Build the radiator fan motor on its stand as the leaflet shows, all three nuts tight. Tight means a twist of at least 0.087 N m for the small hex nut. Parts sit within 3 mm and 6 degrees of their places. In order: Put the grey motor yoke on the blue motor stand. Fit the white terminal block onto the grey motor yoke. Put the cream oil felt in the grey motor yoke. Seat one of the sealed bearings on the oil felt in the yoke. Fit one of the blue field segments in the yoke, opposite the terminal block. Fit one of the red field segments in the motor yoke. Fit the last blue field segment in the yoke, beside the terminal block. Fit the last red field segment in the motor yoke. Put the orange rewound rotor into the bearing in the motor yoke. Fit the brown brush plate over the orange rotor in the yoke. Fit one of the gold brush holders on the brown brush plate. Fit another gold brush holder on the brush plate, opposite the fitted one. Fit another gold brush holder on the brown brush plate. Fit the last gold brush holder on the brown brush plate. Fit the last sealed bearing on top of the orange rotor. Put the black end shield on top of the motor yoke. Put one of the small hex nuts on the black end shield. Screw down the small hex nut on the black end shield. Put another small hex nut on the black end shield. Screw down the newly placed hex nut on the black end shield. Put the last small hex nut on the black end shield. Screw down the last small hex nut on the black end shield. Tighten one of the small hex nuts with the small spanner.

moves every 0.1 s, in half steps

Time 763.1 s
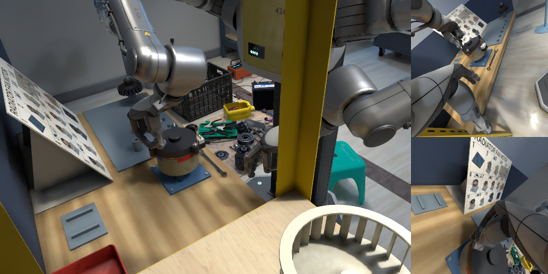C534 R463612410500600500415500553000t519543621i520558622m507548569r489546561e455529469 L536622391500600500598500478104t509510633i526388634m507388635r489457571e634532374

Ri500502500m500500501
Rt499497501i499503501
Rt499494501i499506501
Rt498490501i498511502m500499505r500498504
Rt498488501i498512502m500499507r500499506
Rt499494501m499499508r500499506
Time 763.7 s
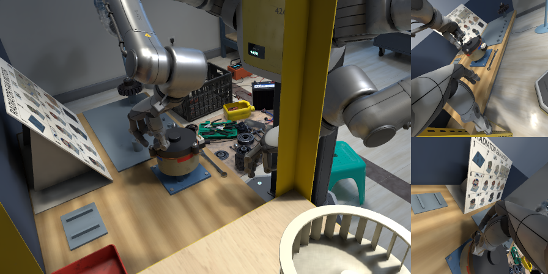C534 R463612410501600500415500553010t517533622i518569624m507547575r489545566e455529469 L536622391501600500598500478104t509510633i526388634m507388635r489457571e634532374

R501498504500496500500t500499501i500501501m499500505r500499505
R501496504500486500500t500502500i500497500m500500503r500499504
R500496502500476500500m500500502
R499498502500472500500
R499498504500472500500
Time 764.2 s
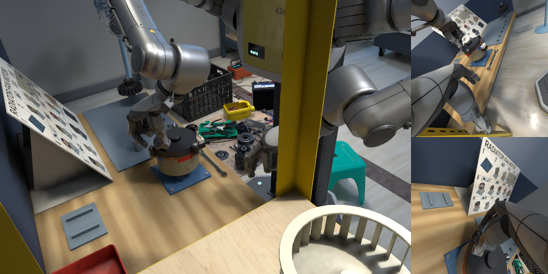C534 R462612410500600501407500537008t517533622i518568624m507547580r489544571e454527471 L536622391500600500598500478104t509510633i526388634m507388635r489457571e634532374

R499498504500472500500
R499498504500470500500
R501496504498468499500e493484514
R501496504498468499500
R499496504500468500500
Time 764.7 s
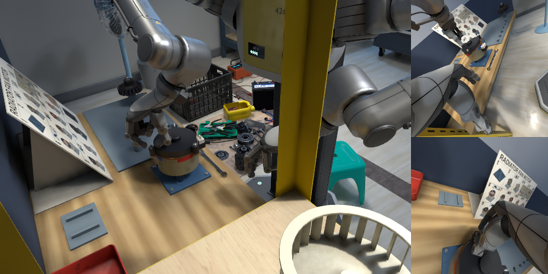C534 R462612410501600501400501508008t517534622i518568624m507547580r489544571e451523475 L536622391500600500598500478104t509510633i526388634m507388635r489457571e634532374

R499498502500468500500
R500498502500466500500
R500498502500466500500
R500498502498466500500
R499496504498466500500
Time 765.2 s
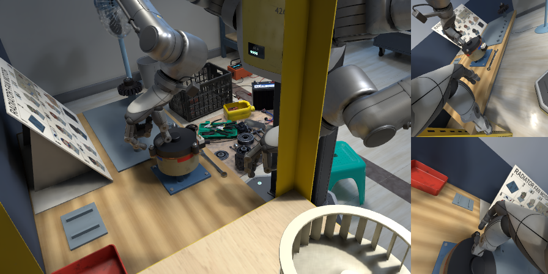C534 R463612409500600501403500475008t517534622i518568624m507547580r489544571e448520480 L536622391500600500598500478104t509510633i526388634m507388635r489457571e634532374

R499496504500466500500
R499498504500466498500
R499498504500464498500
R499498504500464500500
R500498502500466500500
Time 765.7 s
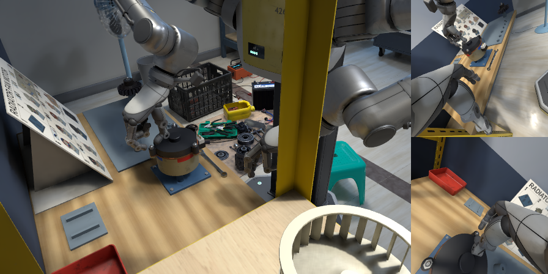C534 R462612410500600502417501444008t517534622i518568624m507547580r489544571e442519488 L535622391500600500598500478104t509510633i526388634m507388635r489457571e634532374

R500498502498466499500
R499500502498466499500
R499500502500466500500
R500500502500466500500
R500498502500466498500
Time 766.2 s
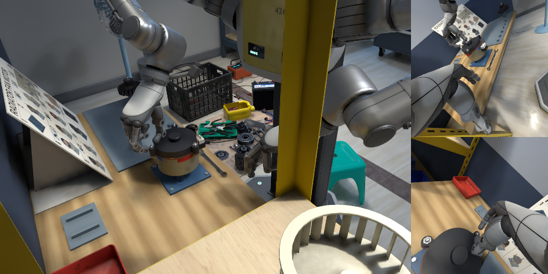C534 R463612409499600501439501420008t517534622i518568624m507547580r489544571e437521495 L536622391500600500598500478104t509510633i526388634m507388635r489457571e634532374

R500498502500466498500
R499498502498468500500
R500500502498468499500e486508520
R500500502500468498500e486510520
R499498502500470500500
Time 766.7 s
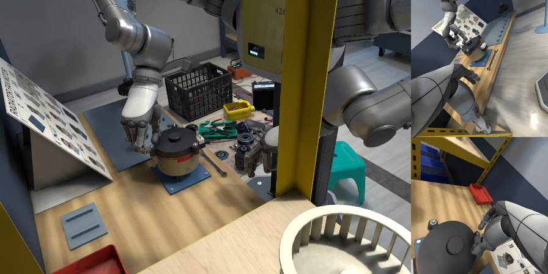C534 R463612409499600501467501406008t517534622i518568624m507547580r489544571e432523501 L536622391500600500598500478104t509510633i526388634m507388635r489457571e634532374

R499498504500472498500
R499498504500472498500
R499500502498472499500
R498498500498472499500
R500498502500476500500
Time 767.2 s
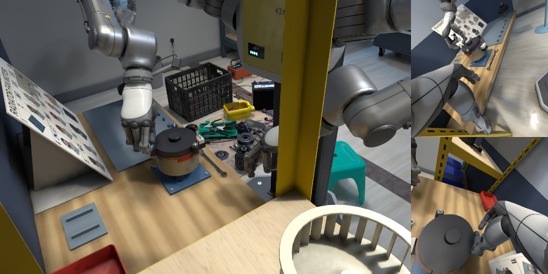C534 R463612409499600501493500400008t517534622i518568624m507547580r489544571e428527506 L535622391500600500598500478104t509510633i526388634m507388635r489457571e634532374

hold
hold
R501500504500500498500
hold
hold
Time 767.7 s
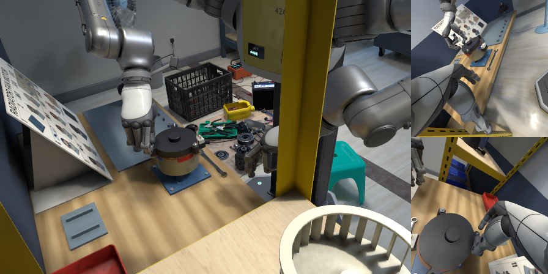C534 R463612409499600501496501400008t517534622i518568624m507547580r489544571e427529507 L536622391501600500598500478104t509510633i526388634m507388635r489457571e634532374

R501498504500510500500
R501498504500520500500
R501498504500522500500
R500498502500522500500
R500498502
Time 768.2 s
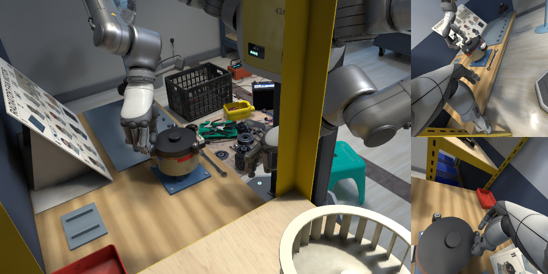C534 R463612409500600501480501402008t517534622i518568624m507547580r489544571e429526505 L536622391501600500598500478104t509510633i526388634m507388635r489457571e634532374

R500498502500504502500
hold
hold
R501498504t500501500i500498500
Rt501504500i501495500
Ri501495500
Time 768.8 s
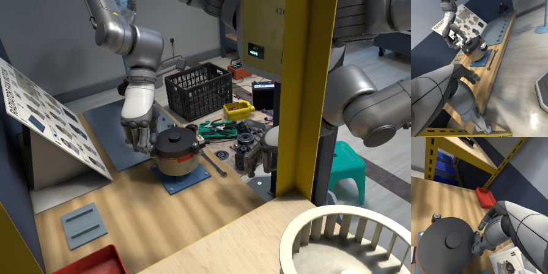C534 R463612409499600501479501402004t517536622i519565624m507547580r489544571e430525504 L536622391501600500598500478104t509510633i526388634m507388635r489457571e634532374

Rt501504500i501495500
Rt500504500i500495500
Rt501504500i500495500
Rt501504500i501494499
Rt500501500i500499499
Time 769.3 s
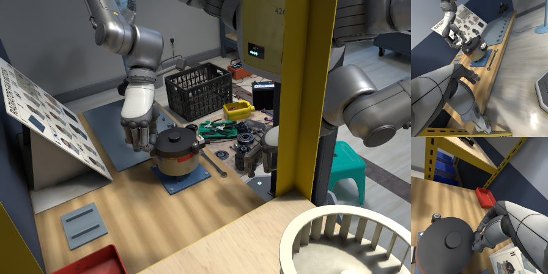C534 R463612409499600501479501402000t518540623i519559624m507547580r489544571e430525504 L536622391501600500598500478104t509510633i526388634m507388635r489457571e634532374

Rt500503499i500497498m500500499r500500499
Rt501506497i501494496m500500496r500500497
Rt500504498i501496498
Rt500502499i500498499m500500497r500500497
Rm500500497r500500497
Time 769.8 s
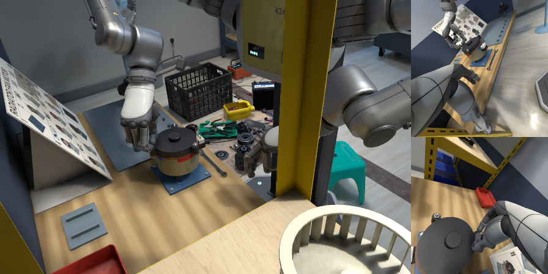C534 R463612409499600501479501402000t518540622i519559624m507547576r489544567e430525504 L535622391501600500598500478104t509510633i526388634m507388635r489457571e634532374

Rm500500497
Rt500503499r500501498
hold
hold
R501498504498512500500
R501498504498522500500e513486484
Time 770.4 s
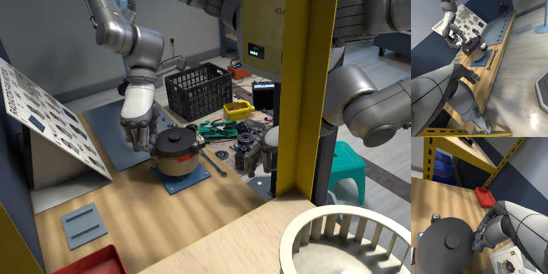C534 R463612409500600501478501403000t518540622i519559624m507547573r489545565e430524504 L535622391501600500598500478104t509510633i526388634m507388635r489457571e634532374

R501498504500526500500t500503499i500497499e516486480
R503500503500528500500t500504499i501496499m500501499e516490475
R503500503500530500500t500504499i501495498m500501498r500500499
R501502504500532500500t500505498m500501497r500501498
R501502504500532500500t501506498i501494497m500500497r500501497
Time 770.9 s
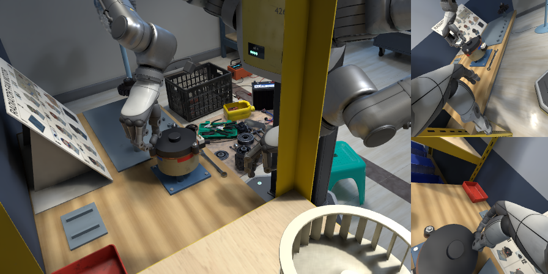C534 R462612409500600500450500413000t518542622i520557623m507548571r489545564e434521499 L536622391501600500598500478104t509510633i526388634m507388635r489457571e634532374

R501502504502532501500t501506499i501495498m500500497r500501497
R503502503502534501500t500505499
R503504503500534500500t500505498
R503504503500532500500t500506498i500495498r500501499
R501504504502532500500t500506498m500501499
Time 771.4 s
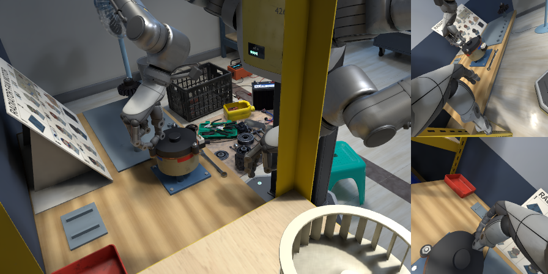C534 R462612409500600500426500433000t518542621i520556623m507548569r489546561e439519492 L536622391501600500598500478104t509510633i526388634m507388635r489457571e634532374

R501504504502534501500t500506498
R501504506500532502500t500505498i501495498
R501504506500530500500t500506498
R501504504500530500500t500505499
R503504503502528500500
